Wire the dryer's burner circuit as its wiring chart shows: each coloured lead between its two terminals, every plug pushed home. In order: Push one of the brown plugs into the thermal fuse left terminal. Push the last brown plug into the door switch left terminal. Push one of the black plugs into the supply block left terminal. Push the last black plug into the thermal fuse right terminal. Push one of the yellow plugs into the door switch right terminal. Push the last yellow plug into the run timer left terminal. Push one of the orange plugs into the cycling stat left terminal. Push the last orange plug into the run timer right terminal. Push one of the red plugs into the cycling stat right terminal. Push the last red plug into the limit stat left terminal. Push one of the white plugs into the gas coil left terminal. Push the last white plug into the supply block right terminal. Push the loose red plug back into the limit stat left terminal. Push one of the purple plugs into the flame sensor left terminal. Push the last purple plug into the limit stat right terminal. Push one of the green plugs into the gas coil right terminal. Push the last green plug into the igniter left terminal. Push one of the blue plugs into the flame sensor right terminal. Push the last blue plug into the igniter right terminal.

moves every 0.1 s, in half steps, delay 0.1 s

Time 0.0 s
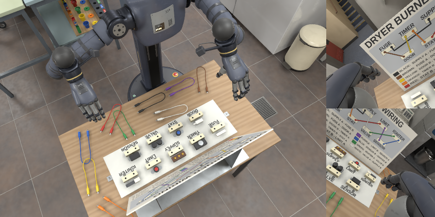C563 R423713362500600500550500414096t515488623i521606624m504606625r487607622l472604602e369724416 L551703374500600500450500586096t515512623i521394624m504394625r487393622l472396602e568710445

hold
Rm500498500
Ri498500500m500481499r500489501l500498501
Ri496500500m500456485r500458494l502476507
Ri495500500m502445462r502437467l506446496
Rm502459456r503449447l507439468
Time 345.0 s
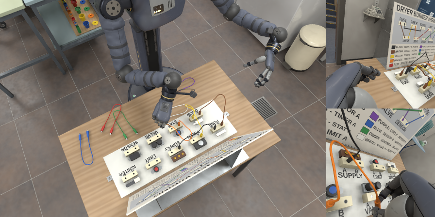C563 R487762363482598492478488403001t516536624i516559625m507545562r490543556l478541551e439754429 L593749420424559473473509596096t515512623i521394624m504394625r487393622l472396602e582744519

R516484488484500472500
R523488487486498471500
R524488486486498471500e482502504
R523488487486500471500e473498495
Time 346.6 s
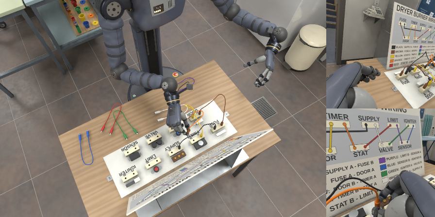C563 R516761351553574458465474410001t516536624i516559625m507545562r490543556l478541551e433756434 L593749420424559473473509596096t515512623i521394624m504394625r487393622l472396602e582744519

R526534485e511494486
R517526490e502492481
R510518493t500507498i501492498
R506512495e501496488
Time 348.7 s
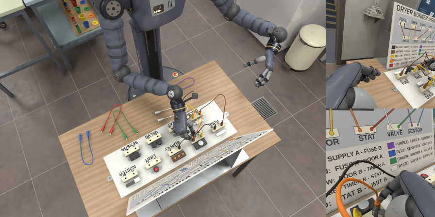C563 R521771349554576465464483408001t514536624i516558625m507545562r490543556l478541551e436754430 L593749420424559473473509596096t515512623i521394624m504394625r487393622l472396602e582744519

Rt501509498
hold
Rt502510497i502491497
R499502498i502490497
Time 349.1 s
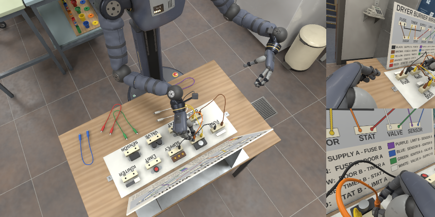C563 R522770349554576465464483408001t514536625i516559625m507545562r490543556l478541551e436754430 L593749420424559473473509596096t515512623i521394624m504394625r487393622l472396602e582744519

R499504498
R499506498
R499506498
hold
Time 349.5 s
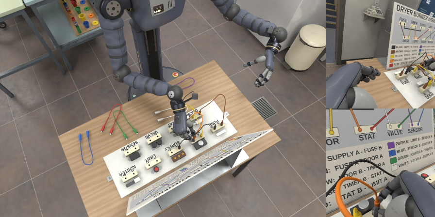C563 R522771348554576465464483408000t515536624i516558625m507545562r490543556l478541551e436754430 L593749420424559473473509596096t515512623i521394624m504394625r487393622l472396602e582744519

hold
R499506498t500512496i501488496
R498510496t501514495i502486495
R499512498
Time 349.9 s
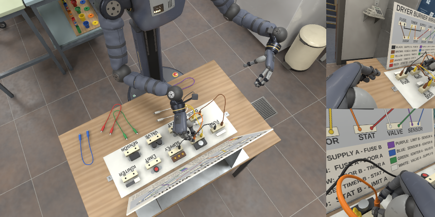C563 R522771348555576465464483408000t515537624i516558625m507545562r490543556l478541551e436754430 L593749420424559473473509596096t515512623i521394624m504394625r487393622l472396602e582744519

R497512499
hold
hold
hold
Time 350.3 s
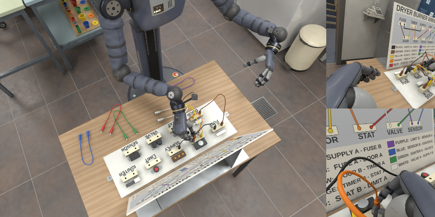C563 R521772348555576464464483408000t516537624i517558625m507545562r490543556l478541551e436754430 L593749420424559473473509596096t515512623i521394624m504394625r487393622l472396602e582744519

hold
R499512498
R499514498
R499514498
R499516498
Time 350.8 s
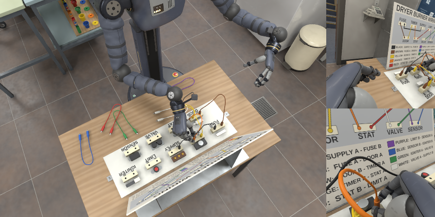C563 R521772348555576464464483408000t517537624i517559625m507545562r490543556l478541551e436754430 L593749420424559473473509596096t515512623i521394624m504394625r487393622l472396602e582744519

Rt498513495
hold
hold
R499516498
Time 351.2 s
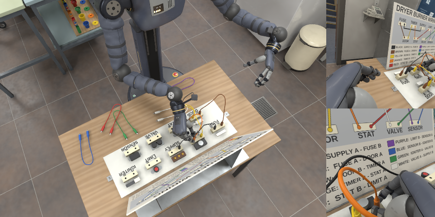C563 R521773348555576464464483408000t517537624i517559625m507545562r490543556l478541551e436754430 L593749420424559473473509596096t515512623i521394624m504394625r487393622l472396602e582744519

R502518499
hold
Rt499513496
hold
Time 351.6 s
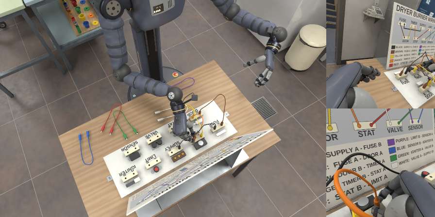C563 R522774348555576464464483408000t517537624i517559625m507545562r490543556l478541551e436754430 L593749420424559473473509596096t515512623i521394624m504394625r487393622l472396602e582744519

R499510498
hold
R498512496
R496514497
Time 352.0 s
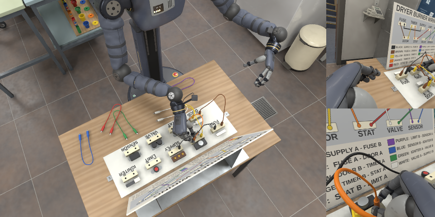C563 R522774348555576464464483408000t517537624i517559625m507545562r490543556l478541551e436754430 L593749420424559473473509596096t515512623i521394624m504394625r487393622l472396602e582744519

hold
hold
hold
R498516496
hold
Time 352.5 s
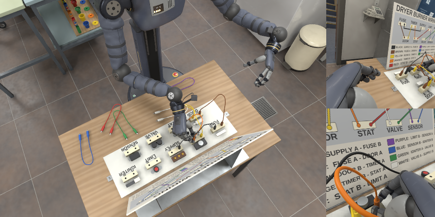C563 R521774348555576464464483408000t518537624i517559625m507545562r490543556l478541551e436754430 L593749420424559473473509596096t515512623i521394624m504394625r487393622l472396602e582744519

R498516496
R500516496
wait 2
R498510496
R499506498
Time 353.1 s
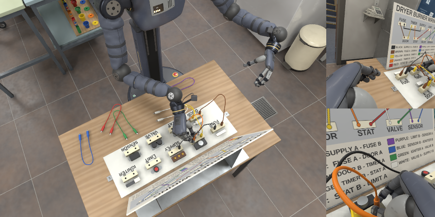C563 R521774348555576464464483408000t518537624i517559625m507545562r490543556l478541551e436755431 L593749420424559473473509596096t515512623i521394624m504394625r487393622l472396602e582744519

R501502497
R501498497
R500494496
R500492496
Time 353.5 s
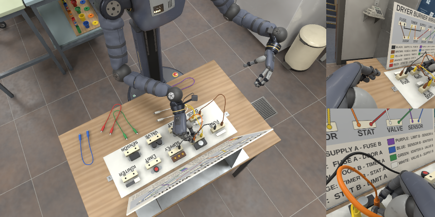C563 R521774348554576465464483408000t517537624i517558625m507545562r490543556l478541551e436754430 L593749420424559473473509596096t515512623i521394624m504394625r487393622l472396602e582744519

R499492498
R499492498
hold
Rt500515495i502486495
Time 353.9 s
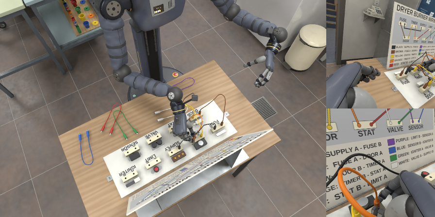C563 R521773348554576465464483408001t516536625i516558625m507545562r490543556l478541551e436754430 L594749419424559473473509596096t515512623i521394624m504394625r487393622l472396602e582744519

Rt500512496i501489496
Rt500504499i500497499
Rt500499500i500501500
Rt501498500i501503500
Rt501498500i500504500
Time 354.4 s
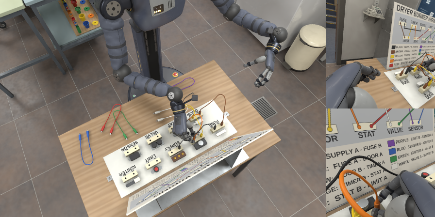C563 R521772348554576465464483408004t515533625i516559625m507545562r490543556l478541551e436754430 L593749420424559473473509596096t515512623i521394624m504394625r487393622l472396602e582744519

Rt501497500i500505500
Rt500495499i499504500m500499505r500498503l500500503
Rt499497499m500499504r500497504l500499503
Ri499501500m500499506r500499505l501498506
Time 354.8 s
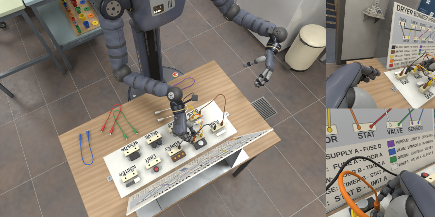C563 R521772348554576465464483408010t516529624i516564625m507544566r490541559l478541553e436754430 L593749420424559473473509596096t515512623i521394624m504394625r487393622l472396602e582744519

Rr500499503l500498504
Rl500500503
Rm500499504r500500502l500500502
Rr500500502
Rm499499503r500500502
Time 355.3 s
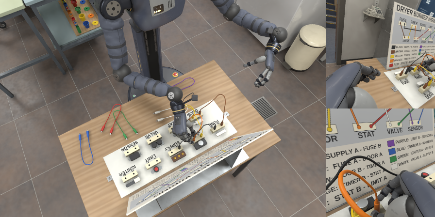C563 R521773348554576465464483408010t515529624i515565625m507543571r490541562l478539558e436754430 L593749420424559473473509596096t515512623i521394624m504394625r487393622l472396602e582744519

Rm499500502r500500502l500500501
Rm499501502r500500503
R496496502t500504499i500495499m500501501r500500501
R491492504t500499500i499500500m500501501r500500501
R483486506t500504499i500496499m500501500e479498497
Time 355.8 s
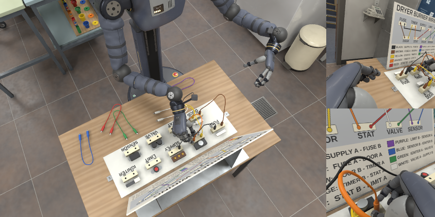C563 R520772348554576465464483408007t515531623i515562625m506543574r490540565l478539559e435754430 L594749420424559473473509596096t515512623i521394624m504394625r487393622l472396602e582744519

R477482507t500499501i500502501m500500501
R469478508t500499501
R465474510
R460470508
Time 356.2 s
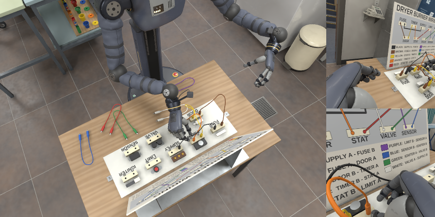C563 R513766350554576465464483408009t515529624i515564626m506543575r490540566l478539559e429754430 L593749420424559473473509596096t515512623i521394624m504394625r487393622l472396602e582744519

R455468508
R453466509
R453466509499498503500
R451476508494492512500
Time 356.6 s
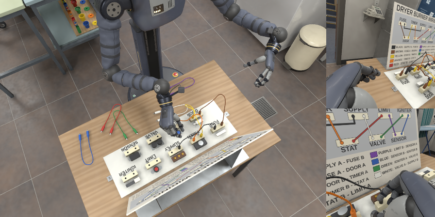C563 R505760352554576465465483408009t515529624i515564626m506543575r490540566l478539559e421753431 L593749420424559473473509596096t515512623i521394624m504394625r487393622l472396602e582744519

R448486503491486522500e434476483
R448490503489482528500
R449490500490480529500
R447492501490480529500
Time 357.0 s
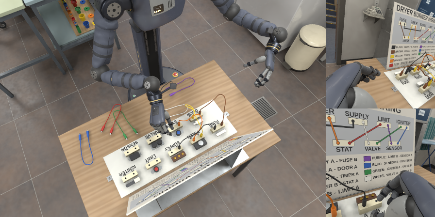C563 R493758353544583465480470407009t515529624i515564626m506543575r490540566l478539559e407748427 L593749419424559473473509596096t515512623i521394624m504394625r487393622l472396602e582744519

R447494501490482529500
R447494501491482527500
R449494500491480527500
R449494500490480529500
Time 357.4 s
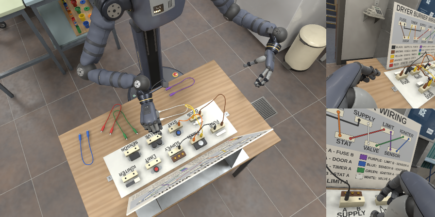C563 R481757353531588463501461408009t515529624i515564626m506543575r490540566l478539559e393739425 L593749420424559473473509596096t515512623i521394624m504394625r487393622l472396602e582744519

R450492502489482528500e439442487
R450492502489482528500
R450494502490480529500
R452500505490482529500
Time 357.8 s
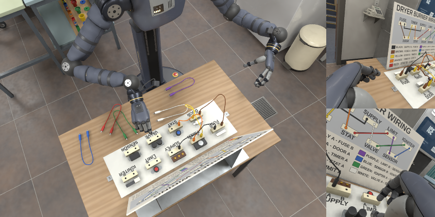C563 R470755353517590459522456413009t515529624i515564626m506543575r490540566l478539559e380726423 L593749420424559473473509596096t515512623i521394624m504394625r487393622l472396602e582744519

R454508511489482528500
R455516513491482527500
R455518513491482528500
R456516514489480528500
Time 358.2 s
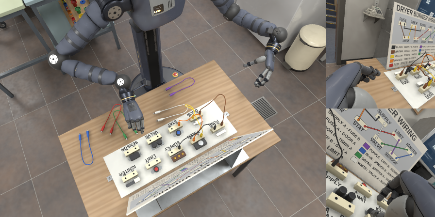C563 R460758355504589454543457421009t515529624i515564626m506543575r490540566l478539559e371714424 L593749420424559473473509596096t515512623i521394624m504394625r487393622l472396602e582744519

R456516514489480528500
R455518513490482529500
R455518513490482529500
R456518514489482528500
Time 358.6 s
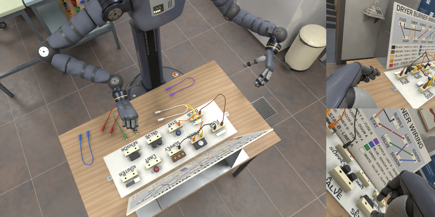C563 R450761358493584447562462432009t515529624i515564626m506543575r490540566l478539559e366701424 L593749420424559473473509596096t515512623i521394624m504394625r487393622l472396602e582744519

R456518514489482528500
R454518515490482529500
R454516515490482529500
R454516515491482528500
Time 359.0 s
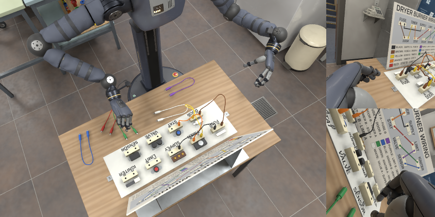C563 R439765361483576437580473446009t515529624i515564626m506543575r490540566l478539559e364687420 L593749420424559473473509596096t515512623i521394624m504394625r487393622l472396602e582744519

R452516516491480528500
R454516515489480528500
R457518516489482528500
R464522513492486524500
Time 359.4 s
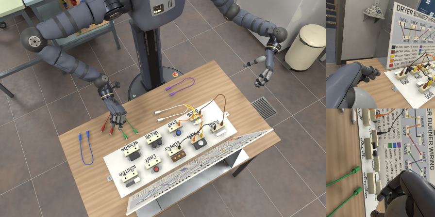C563 R429768364478567429590487459009t515529624i515564626m506543575r490540566l478539559e367676416 L593749420424559473473509596096t515512623i521394624m504394625r487393622l472396602e582744519

R473524508493490519500
R480528505495492513500
R484530503498494510500
R489526501499496507500
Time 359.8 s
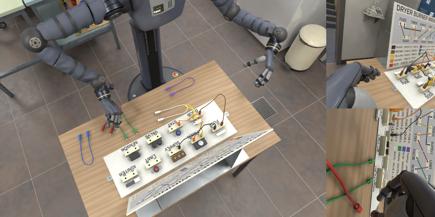C563 R425773365476563426593494464009t515529624i515564626m506543575r490540566l478539559e366679417 L593749420424559473473509596096t515512623i521394624m504394625r487393622l472396602e582744519

R492520502498496505500
R495514503497496504500
R494508501499498503500
R497504499
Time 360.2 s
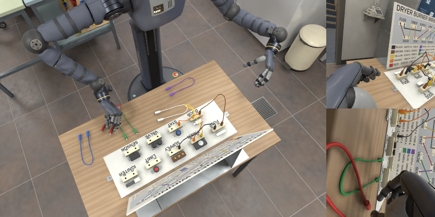C563 R424777365476561424594496467009t515529624i515564626m506543575r490540566l478539559e365683419 L593749420424559473473509596096t515512623i521394624m504394625r487393622l472396602e582744519

hold
hold
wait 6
Re499502503
Re499502503
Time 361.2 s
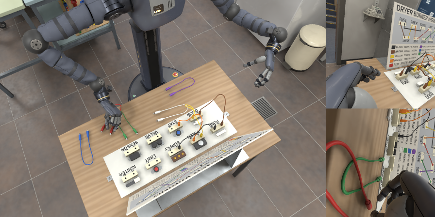C563 R424777365476561425594496467009t515529624i515564626m506543575r490540566l478539559e365683419 L593749420424559473473509596096t515512623i521394624m504394625r487393622l472396602e582744519

Re467544569
Re456568603
Re455576624
Re468568615
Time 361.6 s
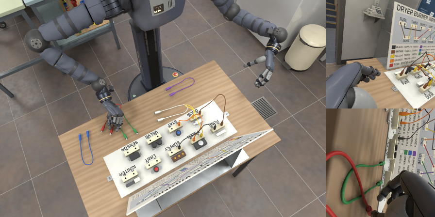C563 R425778365476562425594497467009t515529624i515564626m506543575r490540566l478539559e359693433 L594750419424559473473509596096t515512623i521394624m504394625r487393622l472396602e582744520

Re486558587
Re499556567
Re503552563
Re507548556
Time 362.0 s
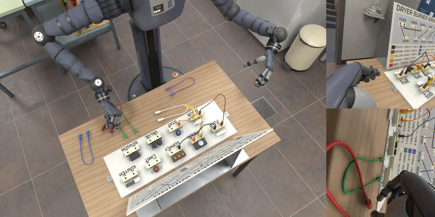C563 R424777365475561425594497466009t515529624i515564626m506543575r490540566l478539559e358705449 L594749419424559473473509596096t515512623i521394624m504394625r487393622l472396602e582744519

Re511544550
Re513540545
Re513538540
Re513536536
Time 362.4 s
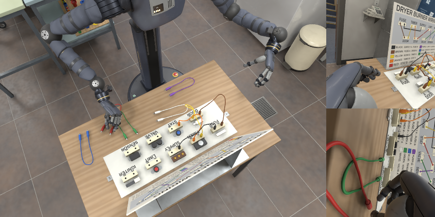C563 R423777365476561425594496466009t515529624i515564626m506543575r490540566l478539559e360714459 L593749420424559473473509596096t515512623i521394624m504394625r487393622l472396602e582744519

R500500500e515530531
hold
hold
hold
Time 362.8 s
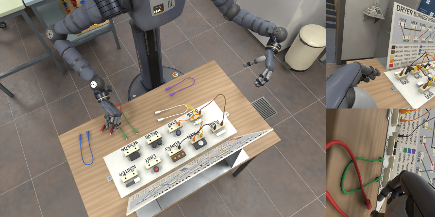C563 R423777365476561425594496467009t515529624i515564626m506543575r490540566l478539559e362718463 L593749420424559473473509596096t515512623i521394624m504394625r487393622l472396602e582744519

hold
R498508501
R499514503
R499518503
R499518503
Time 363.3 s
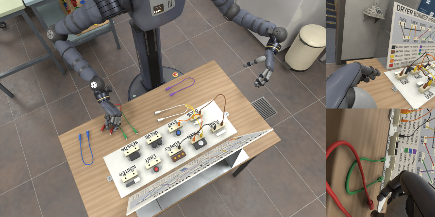C563 R423779365476561425594496467009t515529624i515564626m506543575r490540566l478539559e363719464 L593749420424559473473509596096t515512623i521394624m504394625r487393622l472396602e582744519

R499514503
R501510502
R500506500
hold
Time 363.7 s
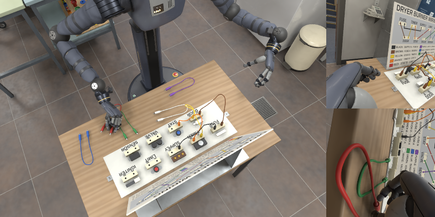C563 R423781366476561425594496467009t513529624i515564626m506543575r490540566l478539559e364721465 L593749420424559473473509596096t515512623i521394624m504394625r487393622l472396602e582744519

Rt502500500i500500499
R497504499500500500500
Rt503500500
Rt502505500i500497500
hold
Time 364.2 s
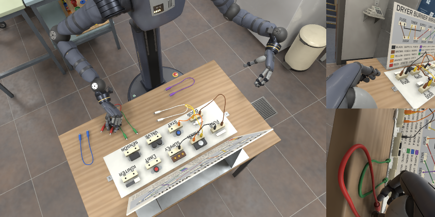C563 R423781366476561424594496467009t513530624i515564625m506543575r490540566l478539559e364721465 L593749420424559473473509596096t515512623i521394624m504394625r487393622l472396602e582744519

Rt502505500
Rt502506500i501496500
Ri501495500
R500504500t502506500
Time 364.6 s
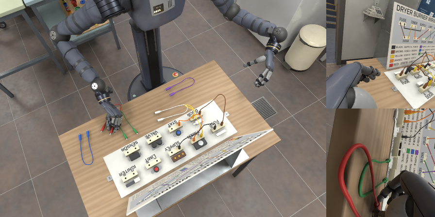C563 R423781366476561424594496467002t514535625i516562626m506543575r490540566l478539559e364721465 L593749420424559473473509596096t515512623i521394624m504394625r487393622l472396602e582744519

Rt501505500i500494500
Rt501502499i500497499
Rt502506497i501493497m500500498r500500499l501500499
R497502499t502509496i502490496m500500497r500500497l501500497
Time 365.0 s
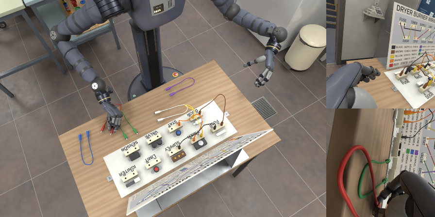C563 R424781366476560424594496467000t514537624i515560626m506543574r490540566l478539559e365721465 L593749420424559473473509596096t515512623i521394624m504394625r487393622l472396602e582744519

R498496501
R499486503t502508498m500500497r500500497
R503480501t501506499i501492498m500500497r500500497l500500498
R504480500t501504499i501495499m500500497l500500498
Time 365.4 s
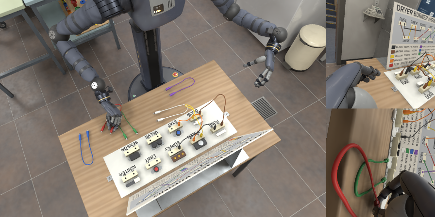C563 R424779366476561424594496467000t514537624i516559625m506544571r490540562l479539556e363719465 L593749420424559473473509596096t515512623i521394624m504394625r487393622l472396602e582744519

R502488499i500496499m500500497r500501498l500501498
hold
hold
R504492500505502496500
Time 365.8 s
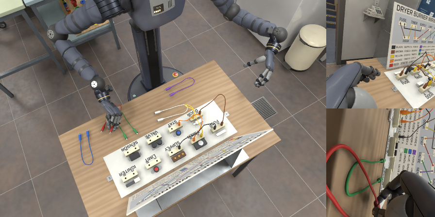C563 R424778366476561425594496467000t514537624i516559626m506544568r490541560l479540554e363718464 L593749420424559473473509596096t515512623i521394624m504394625r487393622l472396602e582744519

R512484501510506493500
R518474500516508488500
R521470499521512483500
R522466500524512482500
